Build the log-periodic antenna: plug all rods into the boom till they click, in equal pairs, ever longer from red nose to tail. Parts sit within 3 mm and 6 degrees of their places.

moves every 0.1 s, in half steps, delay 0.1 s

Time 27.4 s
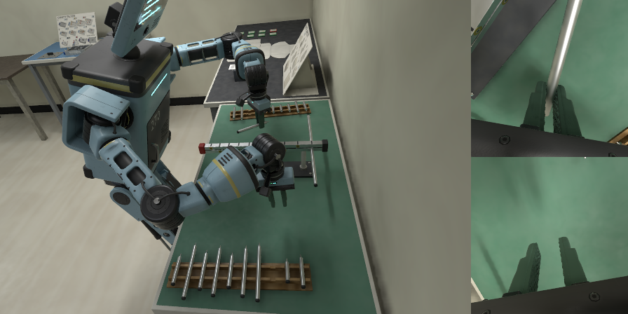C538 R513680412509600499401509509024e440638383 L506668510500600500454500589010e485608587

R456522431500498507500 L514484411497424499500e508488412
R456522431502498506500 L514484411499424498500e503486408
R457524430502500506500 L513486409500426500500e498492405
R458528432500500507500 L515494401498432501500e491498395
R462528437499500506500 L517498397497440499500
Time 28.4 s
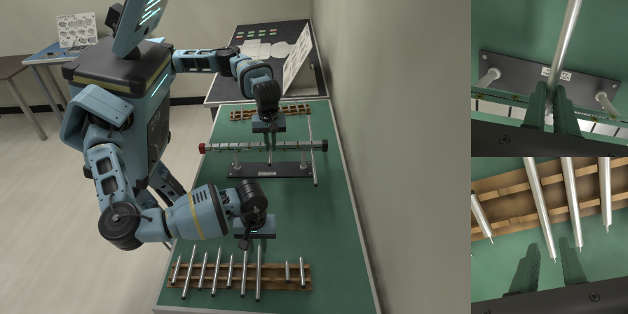C538 R495691382500600500400500508024e419636370 L513665468500600500401500512010e483608540

hold
hold
hold
R500514500 L501512502
R500528500 L502524499
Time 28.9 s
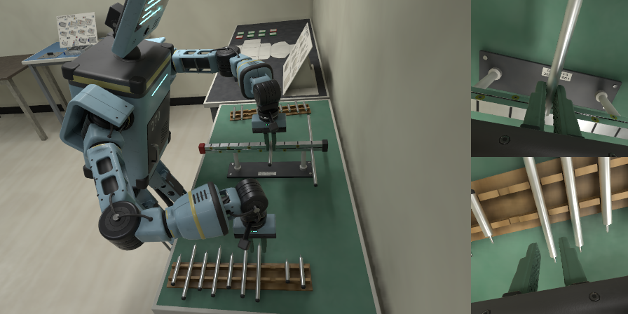C538 R495691382500600500400500508024e419636370 L513666468500600500401500512010e483608540

R500536500e499504503 L502530499
R500534500 L500530500
R500526500 L499526503
R498520501500500500476 L502522506
R501508502 L503512508
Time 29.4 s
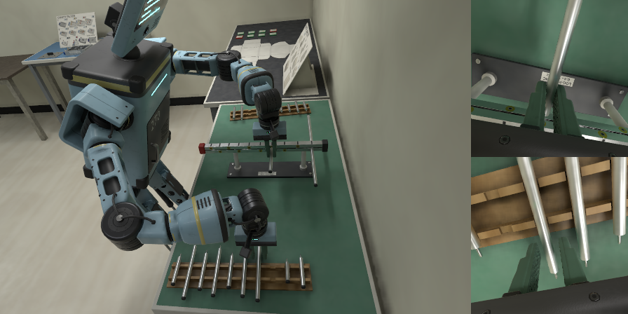C538 R495699382500600500400500508022e419638371 L513673469500600500401500512010e482612539

R500504500 L501506509
L501502509
L501500512
L502500513
L505500518
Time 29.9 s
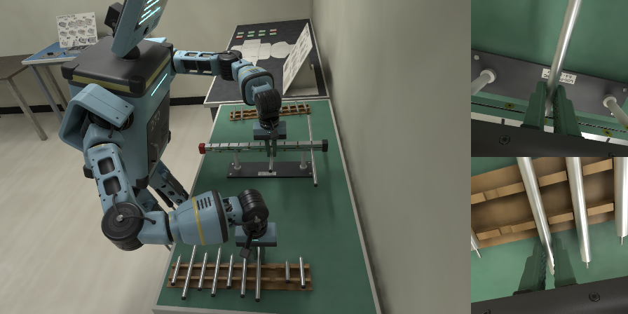C538 R495700382500600500400500508010e419638371 L513674471500600500401500512010e483613542

L504500517
L503500515
hold
L503500508
hold
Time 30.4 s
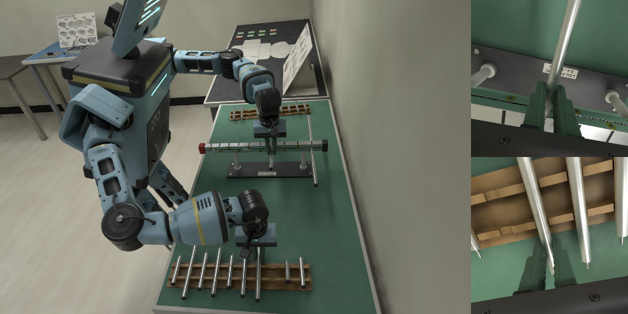C538 R495700382500600500400500508010e419638371 L513674474500600499401500513010e484613546

hold
L502500503
L502500499
hold
L502500499
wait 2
L502500499500500500514
hold
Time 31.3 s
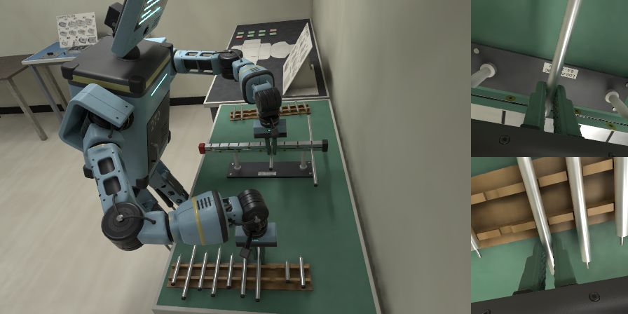C538 R495700382500600499400500508010e419638371 L513674474500600500401500512010e484613545

hold
hold
R500490500 L499488498
R500468500 L499468498e501476502
R505440511500506500500 L497450517500506500500
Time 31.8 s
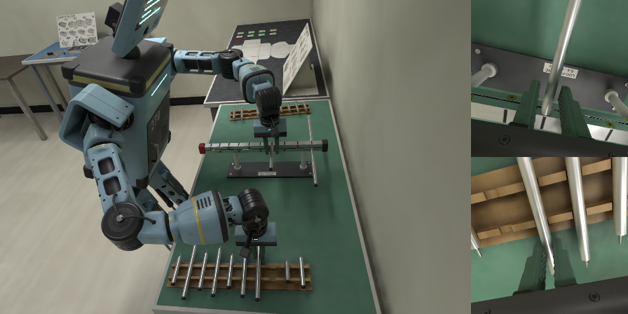C538 R495698382500600500400500508010e419638371 L513673473500600500401500512024e484612545

R511418534500520500500 L488440547499520498500
R519416557499538503500 L483452572499538498500
R527432571501556504500 L481482586502554499500
R531452578502568506500 L479508587502566499500e506500595
R531464578503572505500 L481518583500570500500e501504594
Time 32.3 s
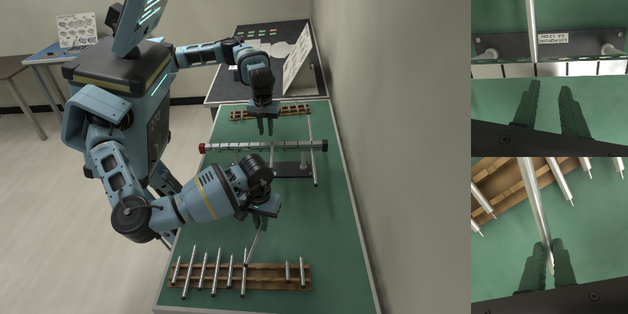C538 R500679396499600500409499542010e426635373 L509662490501600500410501544024e487605561

R531472578502574503500e553492532 L482522580500570500500e497510589
R531478581502574503500e551476526 L479526579500570500500e492514585
R532476582504574502500e550480531 L481524578499570498500
R532478582504574502500e546488536 L481526578499570498500
R532484582504574502500e546488539 L480528577500570500500
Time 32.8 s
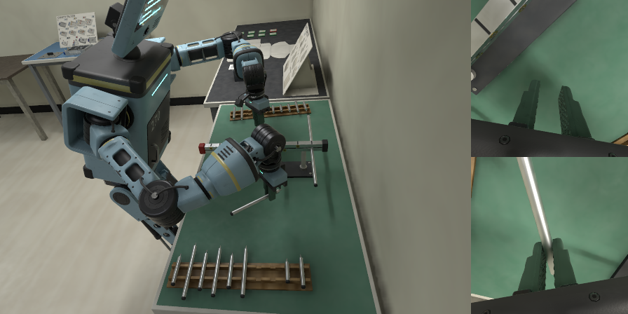C538 R509672418498600505458495591010e441633382 L504668512502600497458504591024e486608586

R533486581506574501500e544494543 L481528576500570500500
R533486581506574501500e541502547 L482528577500570500500
R533488581504574499500 L480530577500570500500
R534488583503572498500 L480530577500570500500
R536488582503572498500 L482528577500570500500
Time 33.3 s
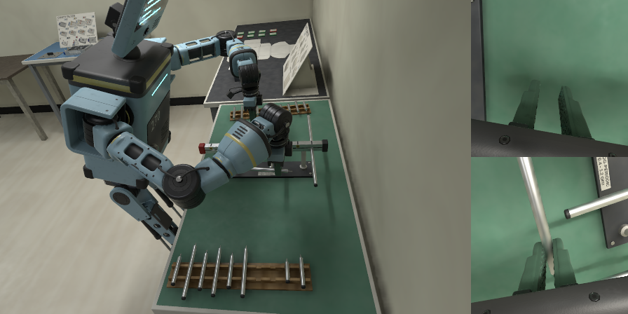C538 R518668441502600509527491596010e453632395 L498676533499600495524505597024e478612607

R536492582503574498500 L481528578498570501500
R536494582503574498500 L481528578498570501500
R535494580503574498500 L481526578501570502500e455500555
R535494580502574496500 L479526579501570502500e453494551
R535494580502574496500 L481524578500570500500
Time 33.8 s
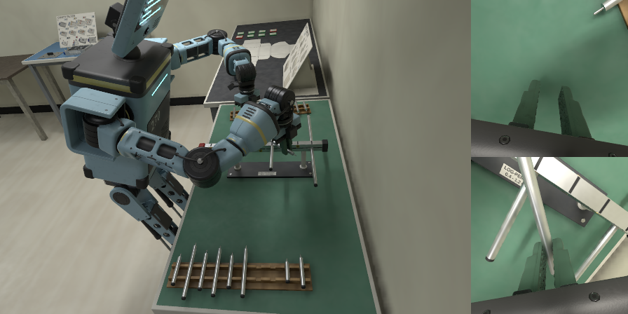C538 R528666464510599507583488555010e463633413 L493684555494600496579507561024e465614625

R533494581502574496500 L480522581501572502500
R535496587501568494500 L477522588501568502500
R541496596499562496500 L476520596501560502500
R536498589501546497500 L477516588501542502500
R526498567501522497500 L484508566500522500500
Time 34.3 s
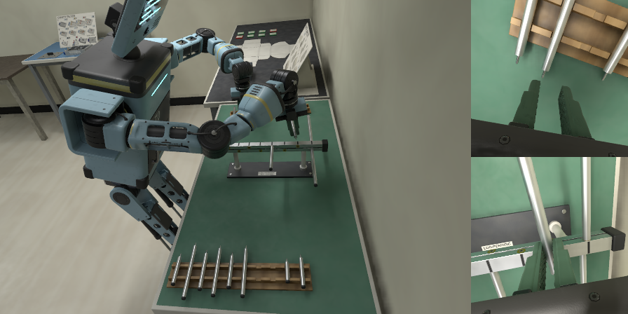C538 R538664488516599499599484495010e470628440 L486690579491600499600509504024e449614638

R516500535501508497500 L491502537502508499500
R507500510 L496500512
hold
hold
hold
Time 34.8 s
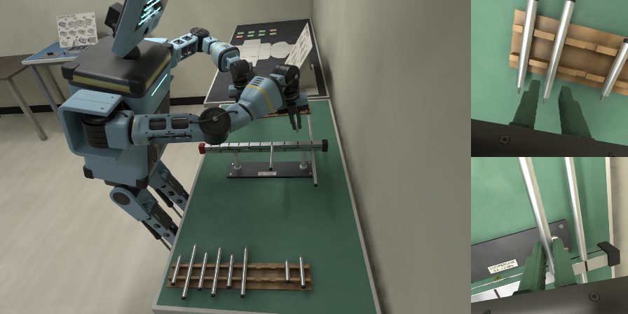C538 R541664495517599498598483488010e470624452 L485690586492600500600508498024e441614643

hold
R501520502e500502500 L500514500
R503542501 L500528500
R503554501 L498534501
R503552501 L497532499
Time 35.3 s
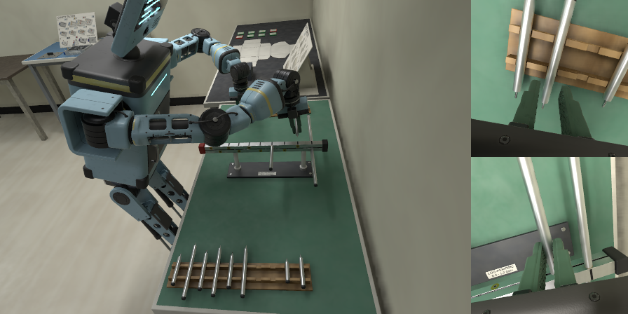C538 R541671495517599498598483488010e470625452 L484694586491600501600509498024e442615642

R500540500 L497526499
R499524496 L497518499500500500476
R500512493 L500510500
R499504491
R498502489 L500500500
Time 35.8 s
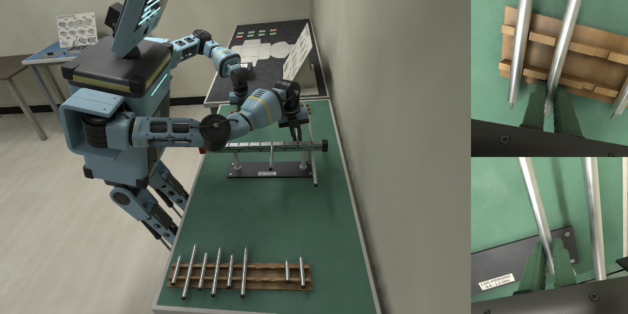C538 R541678494517599498598483488010e469630452 L484700586491600500600509498011e443617642

R498502487
R497500485
R498500482
R500502478
R499502484
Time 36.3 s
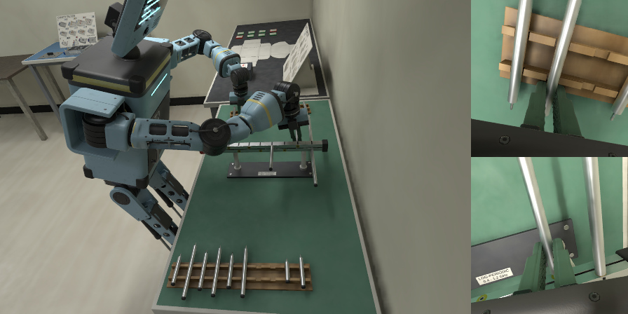C538 R541678491517598498598483488010e469632448 L484700586492600500600508498010e443617642

R500502490
hold
R501502494
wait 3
L501500497
hold
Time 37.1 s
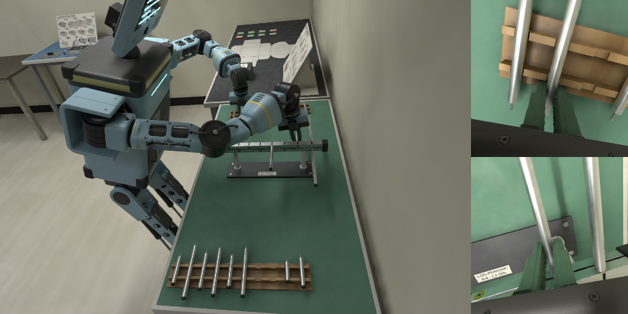C538 R540678489517599498598483488010e469632446 L484700586491600500600509498010e443617642

hold
hold
R502502499
R502502503
hold
hold
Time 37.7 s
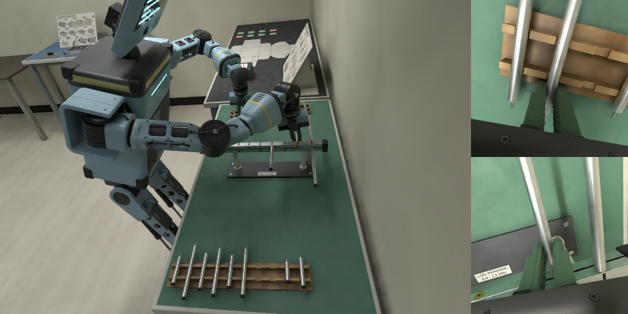C538 R540678489517599498598483488010e469632446 L484700586492600500600508498010e443617641

hold
R502502503500500500514
hold
hold
hold
R497488499 L500494500
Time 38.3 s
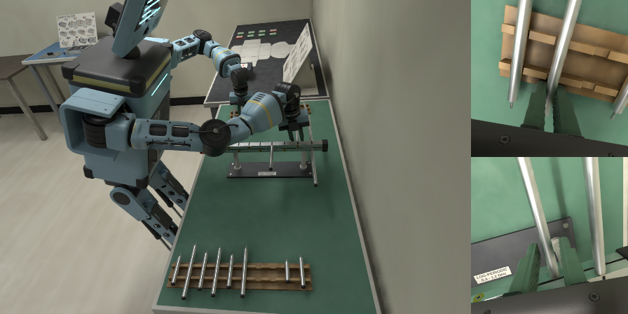C538 R541679490517599498598483488024e469632447 L484700586491600500600509498010e443617642

R494466502 L502480499
R486440497500496500500e507478478 L504466492
R476416490500492500500e507472464 L509454482e511482495
R461416471501480502500 L514452467
R441438446501460502500 L518460452500502500500
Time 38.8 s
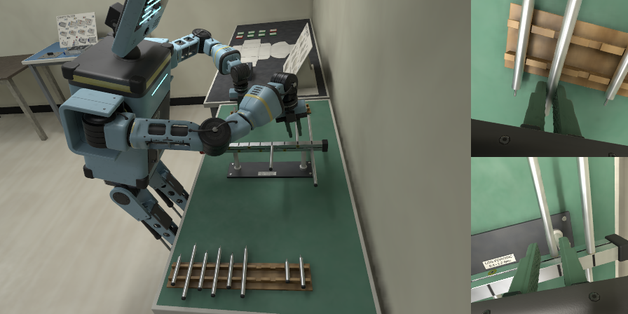C538 R538666489517598498598483491024e470628442 L485693584492600500600508498010e444615641

R432472428499444503500e482502381 L520470443
R430494425498434504500e474486373 L522472439499502498500
R429508427498430504500e466494385 L522472439
R430520429499428503500e456512399 L520474440501502497500
R433526430499426503500 L520476440501504497500
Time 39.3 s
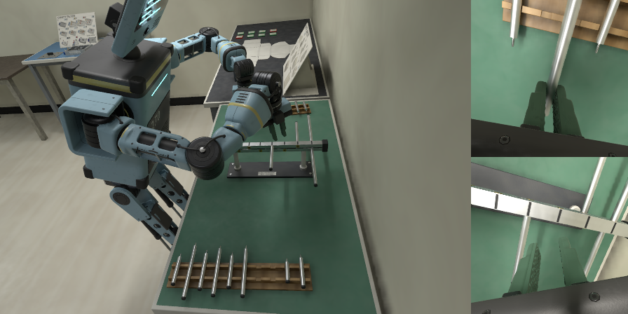C538 R520658472515599506590484541024e464627413 L491683569493600500600507497010e456613634

R435528428498426504500 L522478439
R435532428498428504500 L522478439499502498500
R435532428499428503500 L522478439
R435532428499428503500 L522478439499502498500
R435534428497428502500 L522480439501504497500e538486450
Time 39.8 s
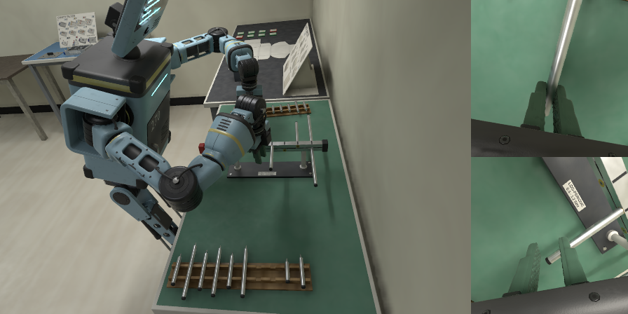C538 R502666452507599513542486589024e449632390 L497677552494600500600506495010e468611622

R437536429498428501500 L522482439
R437536429498430501500 L522482439499502498500
R436534427497430499500e429486449 L521482438498502497500
R437532429497428499500 L521482438499502496500
R439532428498428501500 L523482438501502497500
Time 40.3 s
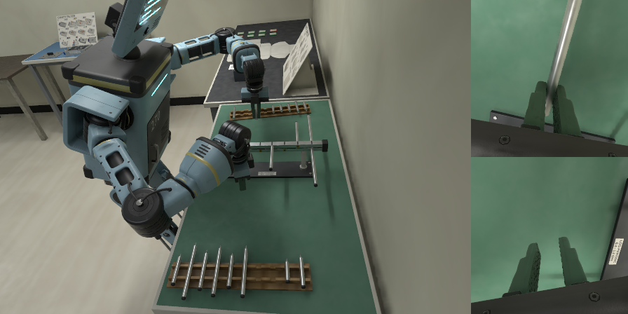C538 R484675432498599512476488596024e430632374 L503672535496600500600504492010e478609607

R439534428498428501500 L523484438499502498500
R438534426499428498500 L522486437499504498500
R438532426499428498500 L521486438
R438528426499430498500 L521486438501502497500e518488437
R437526425499430498500 L522488437499502496500e515488437
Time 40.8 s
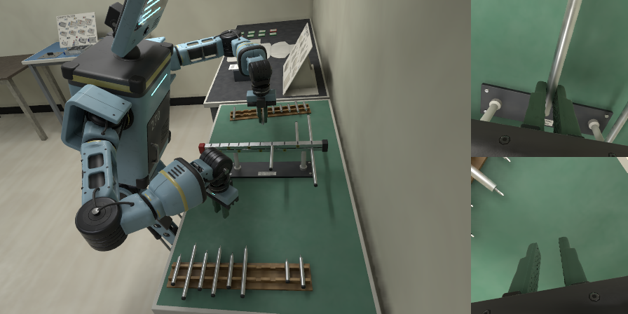C538 R467684412492599506420490559024e409626364 L509668518498600500599502489010e484607590

R434526421499436498500 L522490437e511494434
R431522419499448498500 L522492437499502498500e508496434
R440516429499466498500 L519496446
R456508450500482500500 L515498461
R475500471 L510498479
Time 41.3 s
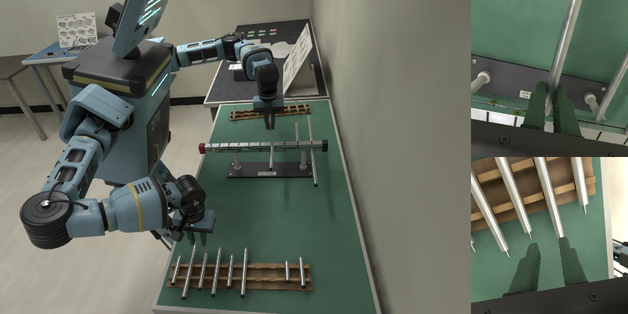C538 R449690390491600501401491511024e386613360 L515666501500600500599500488010e487606573

R489500488 L503500493
L500500500
L500500500
hold
R501508502 L500510500
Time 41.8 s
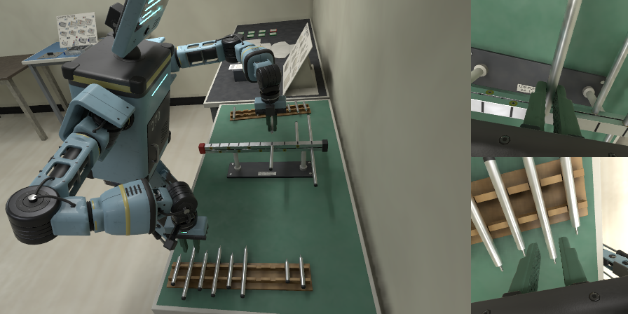C538 R445691387491600501401491508024e382610360 L516665498500600500599500488010e487606570

R499520503 L500528500
R499530503 L500544500
R499534503 L500550500
R498530501 L501544497
R497522499 L501532497
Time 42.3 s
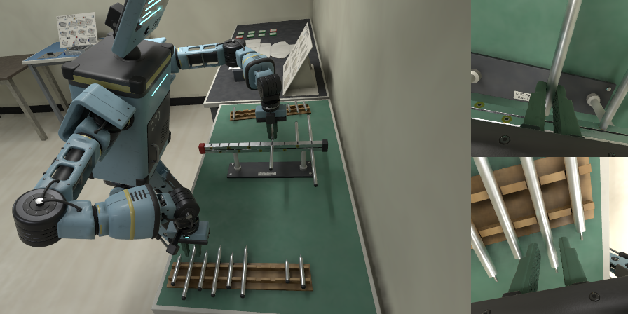C538 R445697387491600501401491508024e384612360 L516675498500600500599500488010e488611569

R497512499500500500476 L499518496
L499508491
R500502500 L498502489
L499500488
L498500487
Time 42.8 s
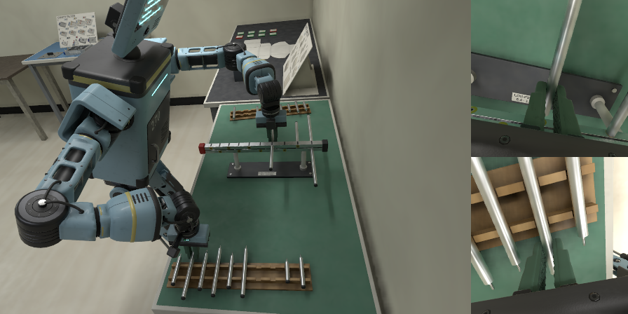C538 R445699387491600500401491508010e385613360 L516678496500600500599500488010e487613567

L499500484
L499500481
L499500484e499494484
L499500488
hold
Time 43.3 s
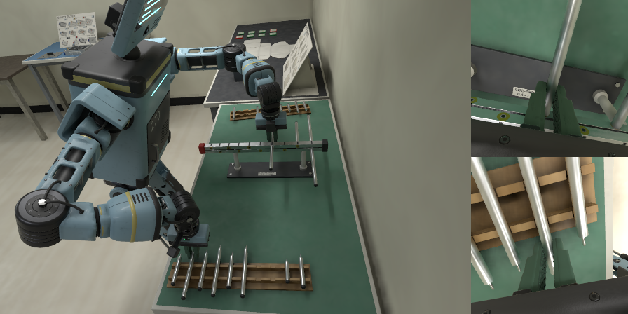C538 R445699387491600500401491508010e385613360 L515679493500600501599500488010e487613564

hold
L501500497
L501500502
L502500503
hold
hold
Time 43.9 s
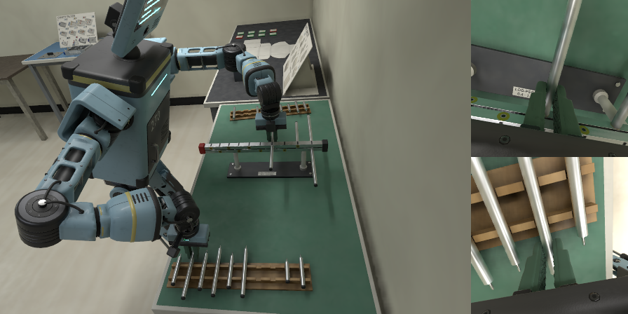C538 R445699387491600500401491508010e385613360 L515679493500600500599500488010e487613564

L501500502500500500514
hold
hold
hold
R503490501 L500490500
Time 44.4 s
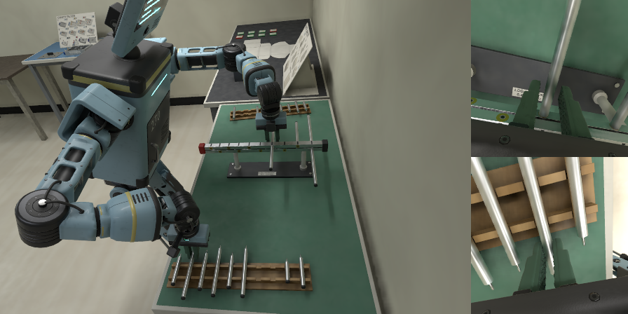C538 R445699387491600500401491508010e385613360 L516679493500600500599500488024e487613564

R503470501 L500474500
R518452512 L495458511
R542444534 L487452531
R565446553499500498500 L479464555
R575454560 L471488575499498503500e496486580
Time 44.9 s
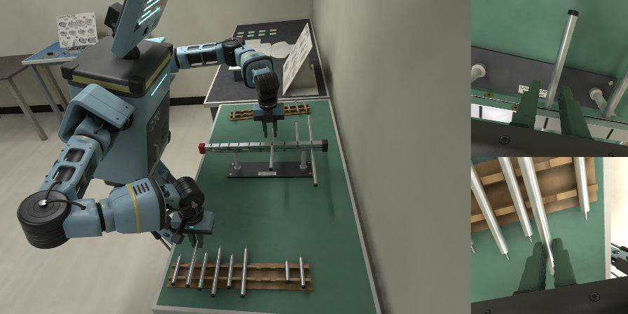C538 R451689392492600501401492508010e387614360 L514669497500600500599500488024e487609568

R577460564499500498500 L465508584499498506500e491496586
R577464564 L464514585500496507500
R579466563501500497500 L464514585502496506500
R578468565501502497500 L465518587502498506500
R579468567499502496500e597518540 L465518587502498506500
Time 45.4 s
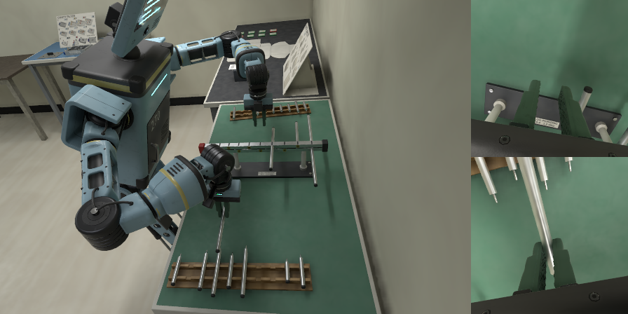C538 R473678410494600501401494509010e411627364 L504671520496600500599504491024e484608592

R581468566 L464520585502496506500
R580470564 L464520585502496506500e462504576
R579472567499502496500 L464520585500498507500e457502575
R579474567e583480558 L465520584500498507500
R579474567e578472561 L464522585502496506500
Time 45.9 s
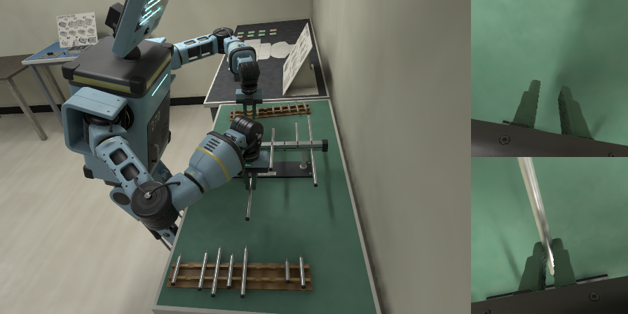C538 R496670429496600501401496510010e437630378 L494677544491600500599509493024e474610614

R582474568499500496500e573480569 L464522585502496506500
R580480569e568486575 L464526585502498506500
R582482568499502496500 L465524584501498504500
R582484568 L464524582501496504500
R582488568 L464528582502496506500
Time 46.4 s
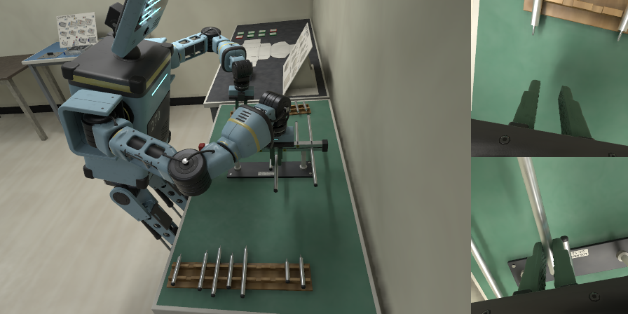C538 R518664447498600500401498511010e458624399 L484683568486599500599514496024e457612632

R583494569501500497500 L466530581501498504500
R572502560 L471528571
R550508541 L478522549501500502500
R527510523501500497500 L486512526
R512508507
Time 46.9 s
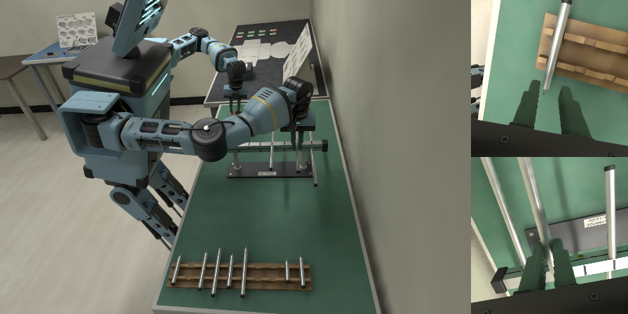C538 R536664463499600500401499511010e469618425 L476690586483598500598517498024e440614643

L500500500
hold
hold
R500512500 L498514501
R500526500 L496528501
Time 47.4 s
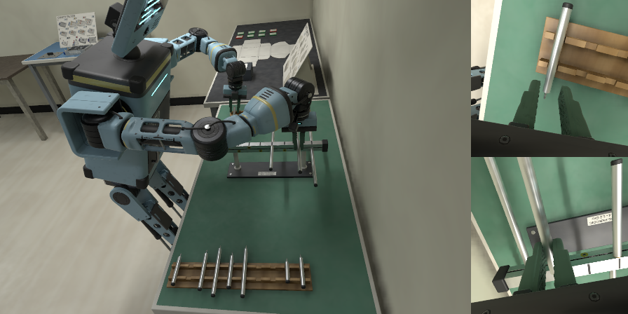C538 R537664463500600500401500511010e470619426 L475690586483599501598517498024e439614644

R500536500 L496534501
R500534500 L496532501
R501530502 L496526501
R501522504 L497520499500500500476
R500512507 L497510499
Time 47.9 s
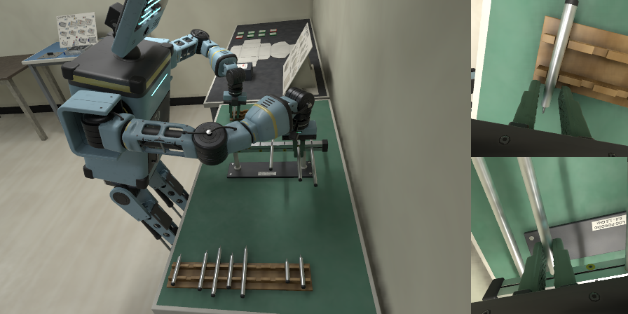C538 R537673463500600500401500511010e469623427 L474699586483598501598517498024e440616643

R501506509
R501500512
R502500513
R502500513
R501500516
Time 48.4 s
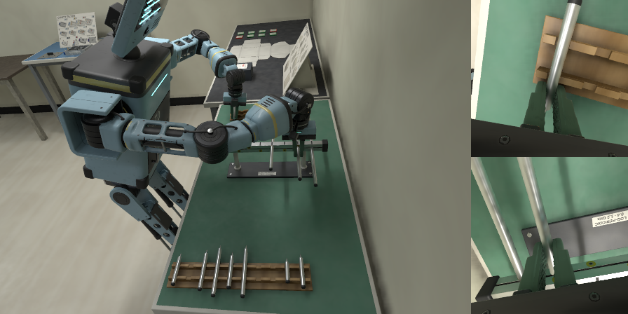C538 R537674466500600500401500511010e470623429 L474699586483598501598517498010e440617643

R502500518
R503500515
hold
hold
hold
hold
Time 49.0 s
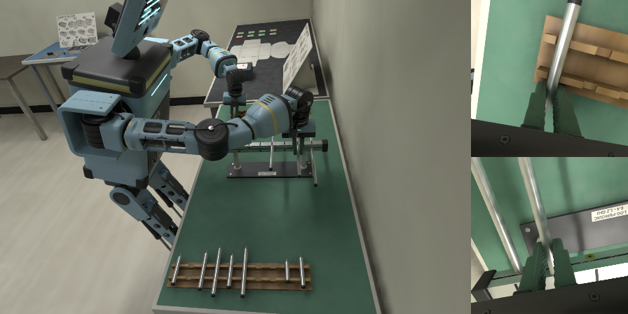C538 R537674469500600500401500512010e470623432 L474699586483598501598517498010e440617643

hold
L501500502
L502500503
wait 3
R501500502
R501500497
hold
hold
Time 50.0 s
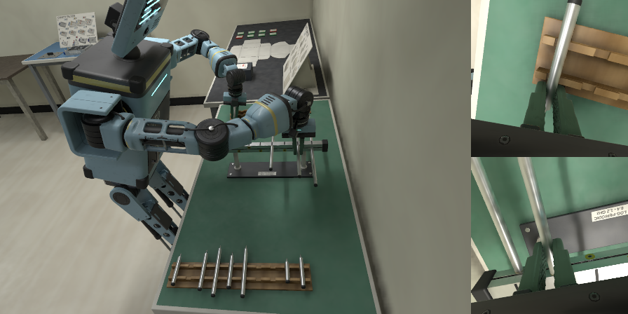C538 R537674469500600500401500512010e470623432 L474699587483598501598517498010e440617643

hold
R501500497500500500514
hold
hold
hold
R500490500 L502492499
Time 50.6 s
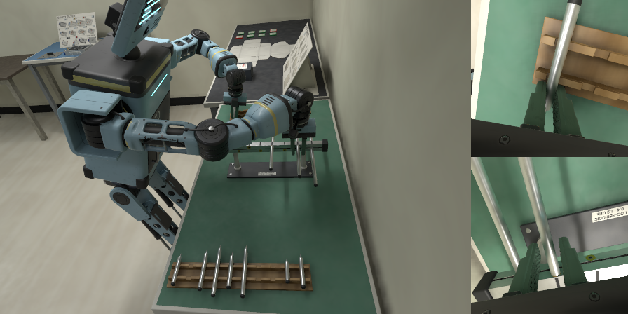C538 R538674468500600500401500512024e470623432 L474699587483598501598517498010e440617643

R500470500 L504474499
R489458483e499478470 L510456486
R471456454 L517444462e528482488
R458470427500500500500 L524444435499502498500
R450490416 L528452420499502496500
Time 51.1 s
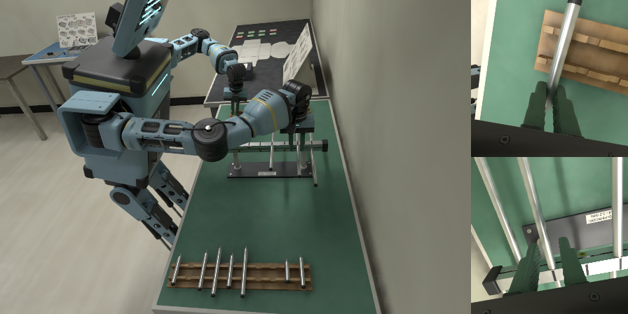C538 R535666464500600500401500512024e469620424 L476691583483599500598517498010e442615642

R448512412500498500500 L528462416499502496500
R448516412 L528466416499504496500
R446520413 L528466416499504496500
R446522413 L529468415500502493500e565484439
R446526413501498502500 L528470413498502494500e562482434
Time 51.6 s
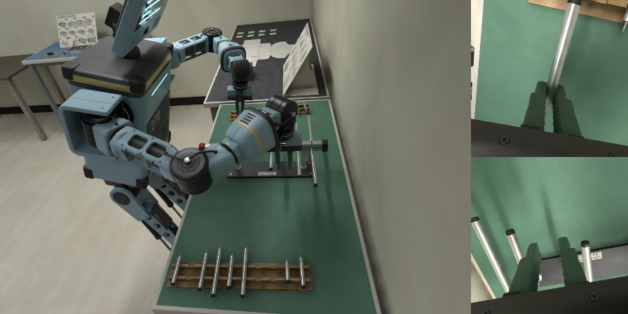C538 R521668440501600500401501511024e457625398 L484680560487599501599513495010e461613629

R449528414 L528470413498504494500e558486432
R450528416 L529472415498504494500e553488428
R450526416 L530474412498504494500e548486424
R448528417 L529476410498504494500
R448534417498498501500 L528478413498502494500
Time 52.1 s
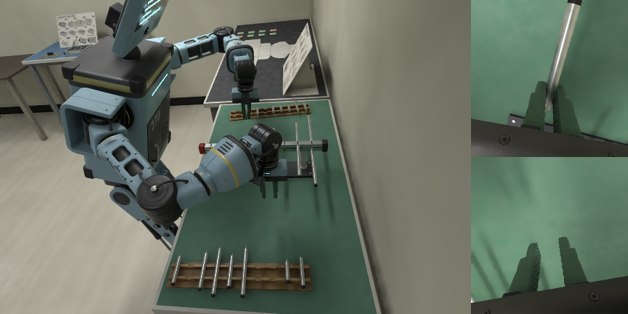C538 R506675416501600500400501510024e439628379 L493672536493600500599507492010e476608610

R450534416 L530478412498502494500
R451534417 L530480412500504493500
R451536420 L529482410501504494500
R451538420e434484470 L530486409499502496500e520488412
R459532429502498499500 L525490423498502497500
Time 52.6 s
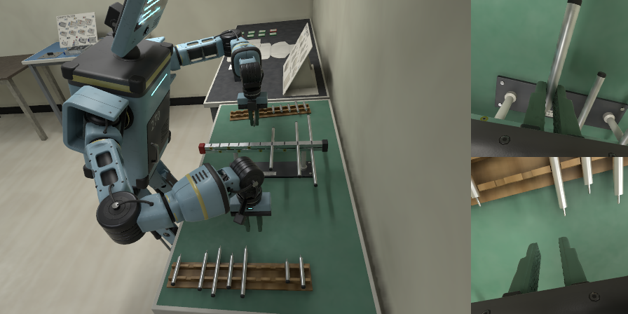C538 R492684393500600499400500509024e419627368 L501666511498600501599502489010e485606586

R471524450 L519494446
R484516472 L511498471499500498500
L505502489
hold
hold
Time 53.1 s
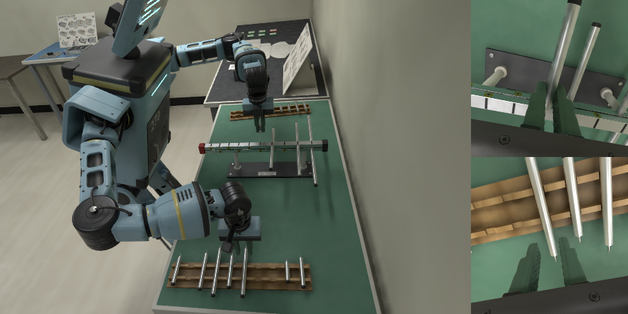C538 R485690381501600500400501508024e410625364 L505665498500600500599500488010e487605573

L498500501
R499508498 L498506501
R499522498 L500518500
R499532498 L500528500
R500534500501502502500 L502530499
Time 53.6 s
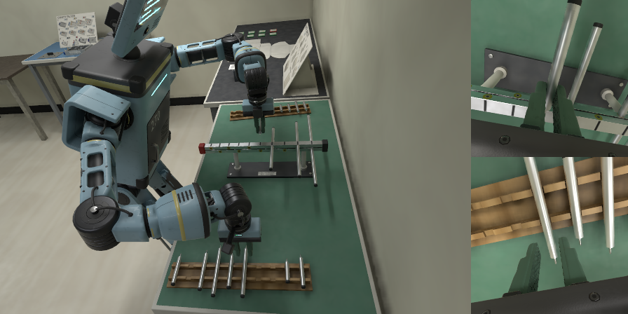C538 R485692381501600500400501508024e410626364 L505667498500600500599500488010e487606573

R500530500 L501528497
R499524498 L499526496
R499514498499500498476 L498516494
R500506500 L498508494
L499504491
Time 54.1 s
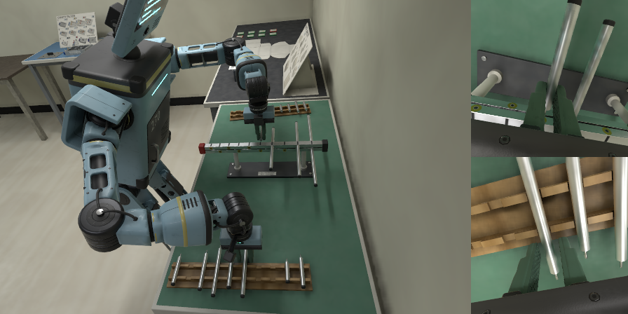C538 R485700381500600500400500509020e411628365 L505674497500600500599500488010e487610572

L499502488
L497500485
L497498485
L499500484
L499500484
